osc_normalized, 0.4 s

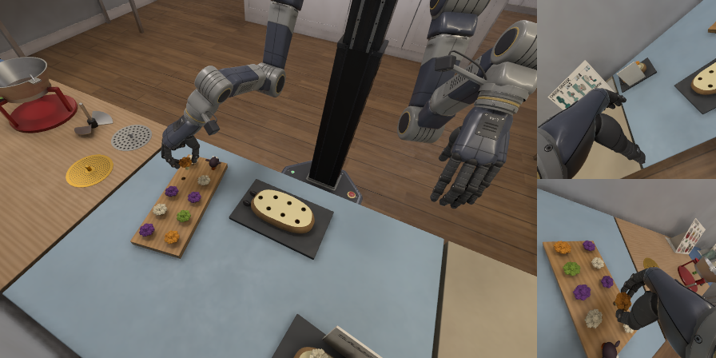R 575 -297 111, 0 0 -100, 70 -71 0, 31, tips 15 24 124, 24 70 125, 6 69 125, -10 40 61, -21 40 55. L 470 295 269, 0 0 -100, -100 0 0, 96, tips 15 12 123, 21 -106 124, 4 -106 125, -13 -107 122, -28 -104 102. Base. Camera 926 132 663, -57 -27 -78, -45 89 2

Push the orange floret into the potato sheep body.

[-0.080, 0.554, 0.079, 0.000, 0.000, 0.000, 0.66, 0.000, 0.000, 0.000, 0.000, 0.000, 0.000, 0.000, 0.000, 0.000, 0.001, 0.003, -0.014, -0.004, 0.006, -0.015, 0.000, 0.002, -0.001, 0.000, 0.000, 0.000, -1.00, 0.000, 0.000, 0.000, 0.000, 0.000, 0.000, 0.000, 0.000, 0.000, 0.000, 0.000, 0.000, 0.000, 0.000, 0.000, 0.000, 0.000, 0.000]
